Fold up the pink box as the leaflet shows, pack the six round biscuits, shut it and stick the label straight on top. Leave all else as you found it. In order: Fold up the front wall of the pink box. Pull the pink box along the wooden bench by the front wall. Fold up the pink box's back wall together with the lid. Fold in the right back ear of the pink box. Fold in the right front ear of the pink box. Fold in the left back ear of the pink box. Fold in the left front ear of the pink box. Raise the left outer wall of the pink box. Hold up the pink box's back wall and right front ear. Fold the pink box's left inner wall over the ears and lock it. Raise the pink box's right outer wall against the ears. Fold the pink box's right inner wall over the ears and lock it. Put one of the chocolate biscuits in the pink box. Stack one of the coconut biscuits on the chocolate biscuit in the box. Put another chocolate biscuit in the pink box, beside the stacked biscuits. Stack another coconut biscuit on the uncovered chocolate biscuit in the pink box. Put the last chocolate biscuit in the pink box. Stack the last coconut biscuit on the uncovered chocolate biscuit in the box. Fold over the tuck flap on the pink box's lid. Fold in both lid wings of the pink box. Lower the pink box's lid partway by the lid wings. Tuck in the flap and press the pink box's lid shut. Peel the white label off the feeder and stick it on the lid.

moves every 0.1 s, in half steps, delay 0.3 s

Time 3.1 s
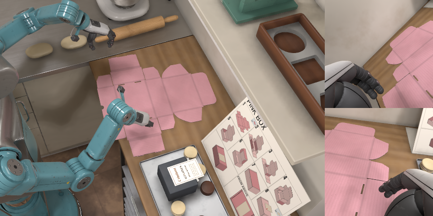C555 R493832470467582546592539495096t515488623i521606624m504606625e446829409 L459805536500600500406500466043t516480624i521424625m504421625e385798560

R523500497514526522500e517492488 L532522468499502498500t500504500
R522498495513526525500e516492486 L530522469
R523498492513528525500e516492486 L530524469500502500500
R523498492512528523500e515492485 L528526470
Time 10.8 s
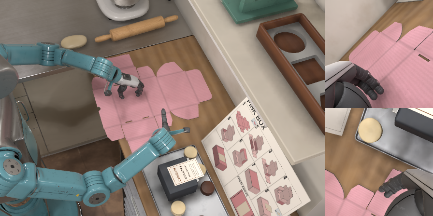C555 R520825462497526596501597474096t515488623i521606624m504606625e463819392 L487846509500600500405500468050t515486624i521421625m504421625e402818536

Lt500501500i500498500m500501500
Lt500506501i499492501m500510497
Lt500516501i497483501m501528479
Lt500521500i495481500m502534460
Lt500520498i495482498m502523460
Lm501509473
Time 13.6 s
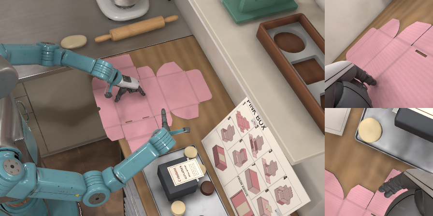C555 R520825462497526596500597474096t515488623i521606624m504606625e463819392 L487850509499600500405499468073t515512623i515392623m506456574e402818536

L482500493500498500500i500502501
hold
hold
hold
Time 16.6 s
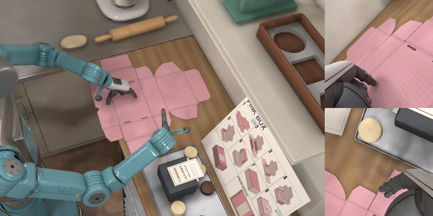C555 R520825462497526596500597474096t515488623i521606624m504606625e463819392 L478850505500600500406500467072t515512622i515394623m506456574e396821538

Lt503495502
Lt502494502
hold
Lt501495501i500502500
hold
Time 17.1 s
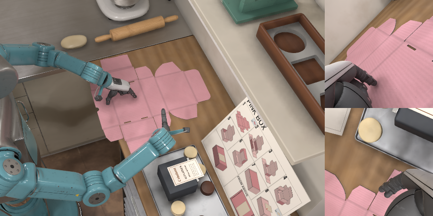C555 R520825462497526596501597474096t515488623i521606624m504606625e463819392 L478850506500600500406500467071t516511623i516394624m506456574e396821538

hold
hold
hold
Li499503501
Li499504501
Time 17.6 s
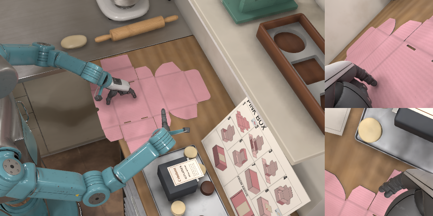C555 R520825462497526597501597474096t515488623i521606624m504606625e463819392 L478850505500600500406500467068t516510623i515398624m506456574e396821538

Lt500497501i499506502
Li500506502
Li500507502
hold
Li501506501
Lt500498500i501506501
hold
Li501505502
Li501506502
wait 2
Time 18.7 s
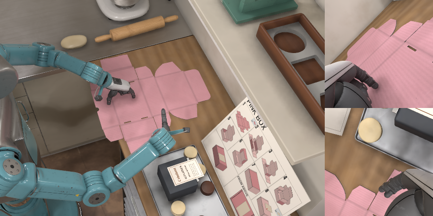C555 R520825462497526597501597474096t515488623i521606624m504606625e463819392 L479850505501600500406501467065t516509623i515402625m506456574e396821538

Li501504501
hold
Li501503500
Li501502500
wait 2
Lt499499500
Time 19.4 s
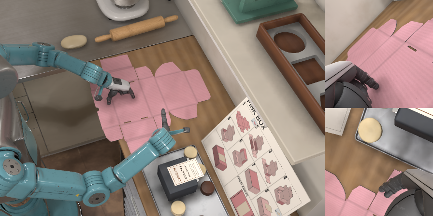C555 R520825462497526596501597474096t515488623i521606624m504606625e463819392 L479850506501600500406501467064t516508623i516403626m506456574e396821538

hold
hold
Li500503501
Li500504501
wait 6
Lt500500499
hold
Lt501500500
Lt500502501
Lt500503501
Li501503500
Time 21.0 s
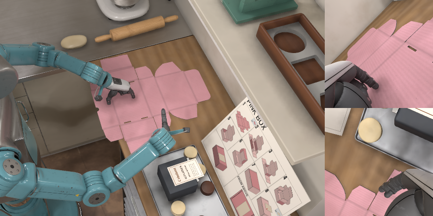C555 R520825462497526597501597474096t515488623i521606624m504606625e463819392 L479850505501600500406502467064t516508622i515403626m506456574e396821538

Lt499502500
Lt500501499
Li501503501
Li501504501
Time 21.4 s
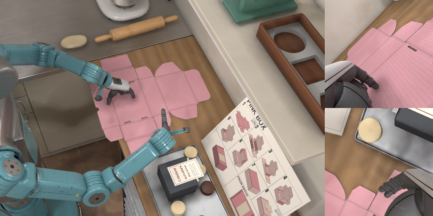C555 R520825462497526596500597474096t515488623i521606624m504606625e463819392 L479850506501600500406501467067t516511623i516403625m506456574e396821538

Lt500499500
Lt500498501i501505501
Lt500497501i501506501
Lt500496501
Li501507502
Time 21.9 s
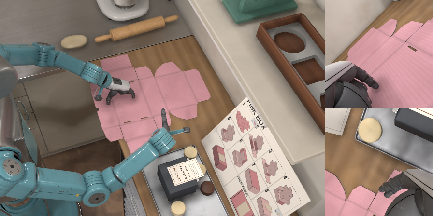C555 R520825462497526596501597474096t515488623i521606624m504606625e463819392 L479850506502600500406502467066t516511623i516403625m506456574e396821538

hold
Lt500499500
hold
Li500506501
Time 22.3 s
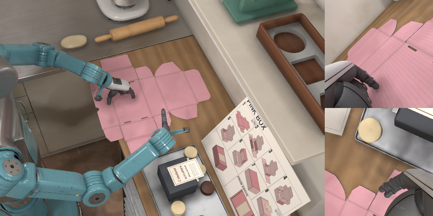C555 R520825462497526597501597474096t515488623i521606624m504606625e463819392 L479850505502600500406502467063t516508623i516404626m506456574e396821538

L497508499t500499500i500505501
hold
Li500504500
Lt500499500i500504500
Li500503500
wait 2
Li500504501
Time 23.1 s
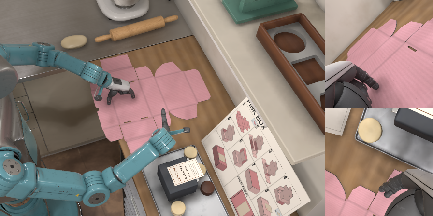C555 R520825462497526597501597474096t515488623i521606624m504606625e463819392 L478850505501600500406501467063t516507623i515403626m506456574e396821538

Li500505501
R500498500 L498504501
R500484500e493486510 L498490501e493506479
R500466500e488468516 L498472501e487500462
R498452501501500497500e487452521 L499454498t500504500i500498500e489488455
R497452499e487450519 L500452500t500505500i500489498e490482458
R500460500e488452518 L500458500i500488498e490480458
R503474501499500503500e489460520 L500472500i500491498e489488461
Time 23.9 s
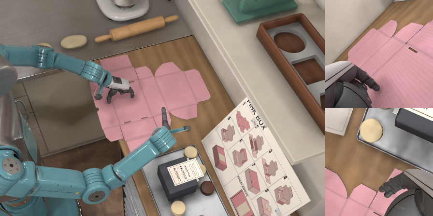C555 R520820462497526597501597474096t515488623i521606624m504606625e461813395 L478846505501600500406501467060t516507623i516408627m506456574e395820532

Le494502466
hold
hold
hold
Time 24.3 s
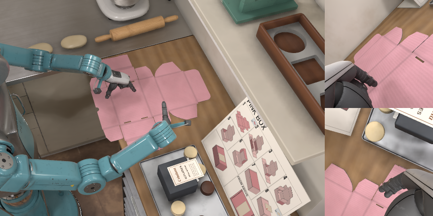C555 R520813462496526597500597474096t515488623i521606624m504606625e459805398 L478838505500600500406500467071t515512623i515396624m506456574e393818524

hold
L500500500
R500500500 Lm500500501
Li502500500m500499513
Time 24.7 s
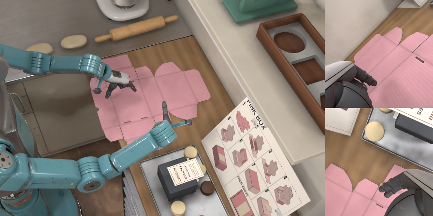C555 R520813462497526597500597474096t515488623i521606624m504606625e459805398 L478838505500600500406500467072t515512623i515395624m506456574e393819524

Li504499500m499487534
Li505499500m498458547
Lm498446536
Lm499452518
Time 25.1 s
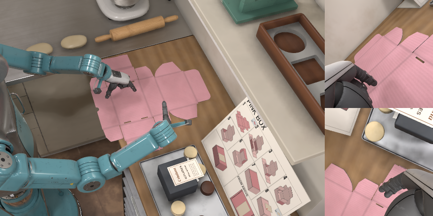C555 R520813462497526597500597474096t515488623i521606624m504606625e459805398 L478838505500600500406501467074t516512623i518394624m505452598e393819524

Lm500472503
Lm500487500
hold
hold
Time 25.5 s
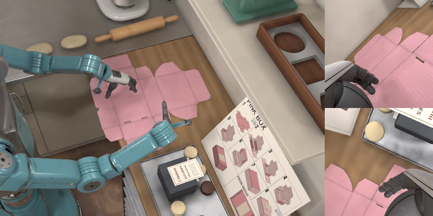C555 R520813462497526597500597474096t515488623i521606624m504606625e459805398 L478838505500600500406501467096t516512623i521394624m504397626e393819524

hold
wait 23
R483504521497500499500 L475496498505500487500t500493502i500507502m500503500
R465508540496500500500e489512500 L452494495510500474500t500488501i500513501m500508499
R455510551493500499500e494512492 L436492493511500467500t500485501i500515501m500511500
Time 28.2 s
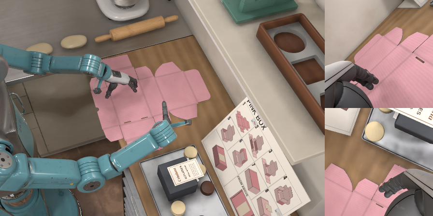C555 R520813462497526597500597474096t515488623i521606624m504606625e459805398 L478838505500600500406501467096t515512623i521394624m504394626e393819524

R456512548494500501500e497510488 L438492493511500467500t499489500i500511500m500512500
R457516547494500501500e498506490 L439496492511500467500t499490500i500511500m500513501
R457516547496500500500e500502491 L440498494511500467500t500488500i500511500m500512500
R457518547496500500500e501498493 L438500494511500467500t500495500i501504500m500512500
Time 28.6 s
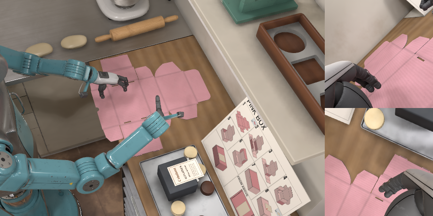C555 R512815471497530595501595470096t515488623i521606624m504606625e457807398 L468836504522597508408523468076t516497625i521409625m504405625e377825527

R459524546494500501500e503498497 L440504494511500467500t500497500i501505500m500505500
R460528544494500501500 L443514495511500467500t500497500m500505500
R463534540494500501500 L447526495511498467500t500497500i500503500
R465538540494500501500 L461540495509500472500
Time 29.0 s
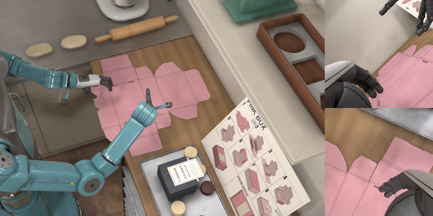C555 R502820482497535594501594465096t515488623i521606624m504606625e458807397 L455836503547586517419550471056t515489625i521419626m504418626e356827529

R469544533493500499500 L479554496508500479500t500495499i499504499m500503499
R474550529 L496560500506500489500t500499500i499500500m500500499
R479552522496500500500 L504554500i500499500
R488534512496500500500 L505532502m500499500
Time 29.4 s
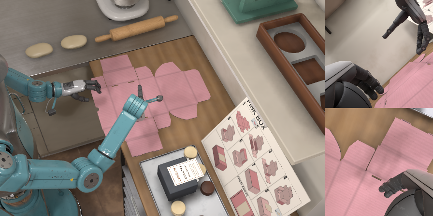C555 R496827489497538592501592462096t515488623i521606624m504606625e454809401 L448843502561576522429565474050t515486625i521421625m504421625e339827526

L501512502
hold
R500500500
hold
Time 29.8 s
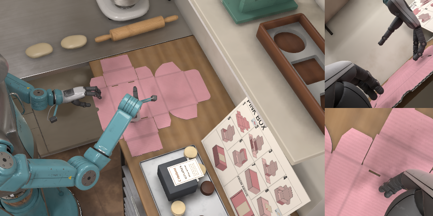C555 R493835492497541591501591459096t515488623i521606624m504606625e452811403 L449850503563575523430567475050t515486625i521421625m504421625e338828523

hold
hold
L503500501
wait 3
R511500504500492500500 L505500502
R518502507500484500500 L511500504
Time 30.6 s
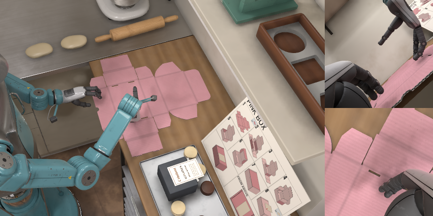C555 R493835492497541591501591459096t515488623i521606624m504606625e452811403 L449850503563575523430567475050t515486625i521421625m504421625e338828523

R524502509500482500500 L516500506
R521502508500482500500 L516500506
R513502505 L515498504e516500506
R504506500500496500500 L515500504
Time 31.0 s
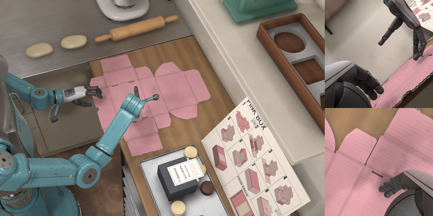C555 R496835493489541591505591460096t515488623i521606624m504606625e454808405 L451850504562575523430566475050t515486625i521421625m504421625e340829523

R502508499 L515500504
R500508500 L515500504
R500508500 L513500505
R500508500 L513500505
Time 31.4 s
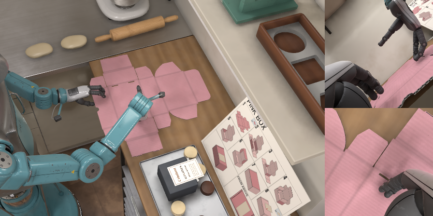C555 R497836494485541590507591460096t515488623i521606624m504606625e455805407 L454850504563575523430567475050t515486625i521421625m504421625e343829524

hold
L503500503
L501500502
hold
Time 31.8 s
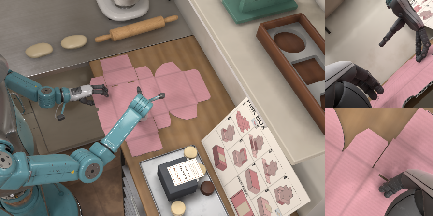C555 R497837494485541590507591460096t515488623i521605624m504605625e455806407 L457850505563575523430567475050t515486625i521421625m504421625e345829524

Rm500502500
L502496499t500499499
R500504500i500502499 L503492501
Rm500502499 L505488502499500503500
L505486502497500508500
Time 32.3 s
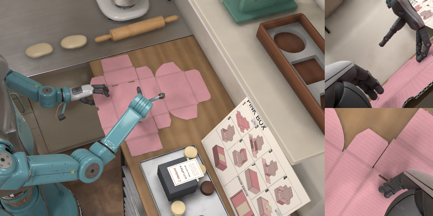C555 R497837494485541590507591460096t515488623i521605624m504605626e455806407 L457850506563575523430567475051t515486625i521421625m504421625e345829524

Ri500502499m500503499 L505482502495500513500
Rm500504499 L505482502494500516500
Ri500503499m500505499 L507484501494500516500
L507484501496500515500t501498501
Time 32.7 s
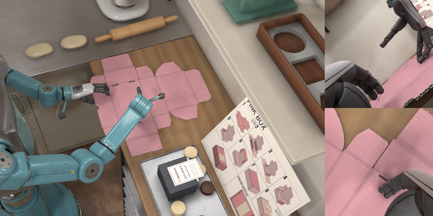C555 R497837494485541590507591460096t515488623i521603625m504604625e455806407 L458847506559578521426562474051t515487624i521421625m504421625e347829526

Rm500507499 L510484502496500515500t501497501
L510484502494500516500
Ri500504499m501508499 L511484504493500514500
L512484503495500513500t502495500
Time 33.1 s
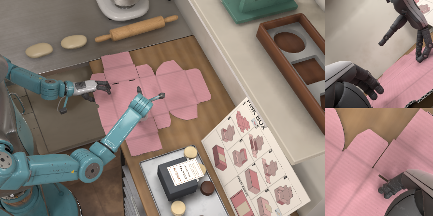C555 R497837494485541590507591460096t515488623i521603625m504603625e455805407 L458844506550585518420553472053t515488624i521421625m504421625e352828528

Ri500504499m500509499 L515484504496500515500t502494500
Ri500505498 L517484503494500516500
Rm500510498 L517486503494500516500t502493499
Rm500511498 L517486503494500516500
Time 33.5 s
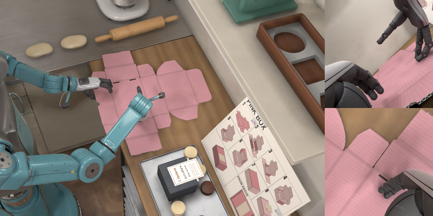C555 R497836494485541590507591460096t515488623i521604625m504603626e455805407 L460842507542589515416545470053t514488625i521421625m504421625e358827530

Ri500506498m499511498 L518486505496498515500t503492499
Rm499512498 L519488505496498515500e542488506
L517492503494500511500t503493500
Ri499505498m498512497 L510496502496500506500
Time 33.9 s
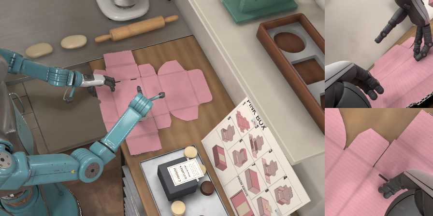C555 R497836494485541590508591460096t515488623i522604625m505604626e455805407 L462839508530595511411532469051t514487624i521421625m504421625e366825531

Lt503494500
Lt503495500
Lt503496500
hold
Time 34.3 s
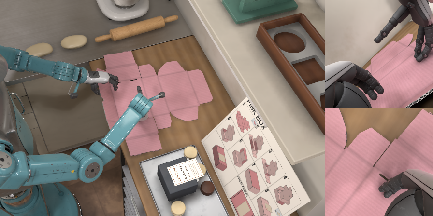C555 R497836494485541590508591460096t515488623i521606624m505606626e455805407 L464839508525596509409527468049t515484624i521421625m504421625e370824532

Lt502497500
L502500499501498497500
L493510499503500488500t501497500
Ri500502499m498509497 L482522499507504477500t501497500
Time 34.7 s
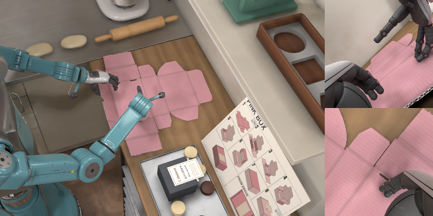C555 R498836494485540590508591460096t515488623i521607624m505607625e455805407 L464838508525596509409527468049t516484624i521421625m504421625e370824532

R497510497 L475528498509502472500
L476530495510500469500t500498500
Ri500501500 L480532494510500469500
Ri500501500 L484534494511500471500t499500500
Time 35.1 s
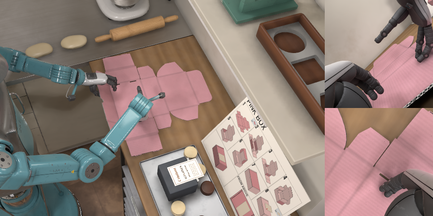C555 R497837494485540590508591460096t515488623i521607624m504607625e455805407 L462841508536593512412538471048t517484624i521421625m504421625e360825532

Ri501500500m498508498 L489532496508500473500
Ri500499500 L492528497507500477500t499502500
L495516498505500487500
L499506498502500495500t499502500
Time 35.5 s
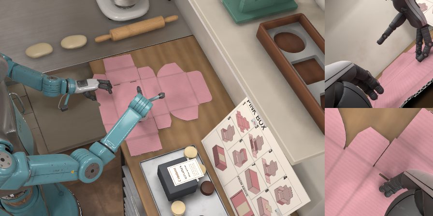C555 R497837494485540590508591460096t515488623i521607624m504607625e455805407 L459847507555582519423558474048t516483624i521421625m504421625e348828526

Rm498508499
Rm498507499
hold
Rt516498499
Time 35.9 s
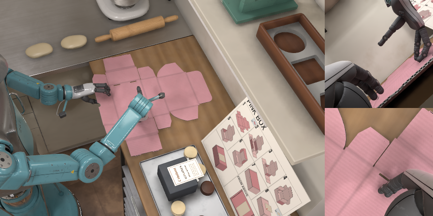C555 R497837494485540590508591460096t515488623i521602626m504607625e455805407 L458850507562576521428565476049t516485624i521421625m504421625e345829524

hold
Rt515499499
Rt512500499
Rt511500498
Rt511500498
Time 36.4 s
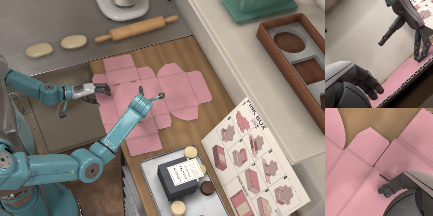C555 R497837494485541590508591460096t529486622i521601626m504607625e455805407 L458850507561576521428565476050t515485624i521421625m504421625e345829524

Rt512500497
Rt509500498
Rt509500498
Rt509500498
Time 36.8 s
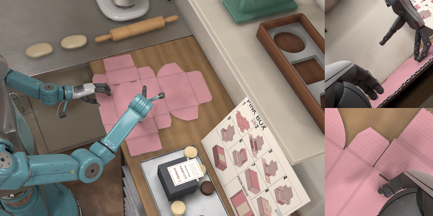C555 R497837494485541590508591460096t542486620i521601626m504607625e455805407 L458850507561576521428565476050t515485624i521421625m504421625e345829524

Rt512501496
Rt514501494
Rt514501494
Rt512502494 L501500497
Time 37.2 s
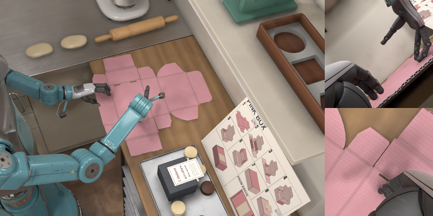C555 R497837494485541590508591460096t554487617i521601626m504607625e455805407 L458850507561576521428565476050t515485624i521421625m504421625e345829524

R497508499t509502496 L509494481500502500500
Rt510502494 L517490464501502497500e523512483
R499510498t508502495 L521488454501502497500
R499512498t510502494 L520488452501502497500
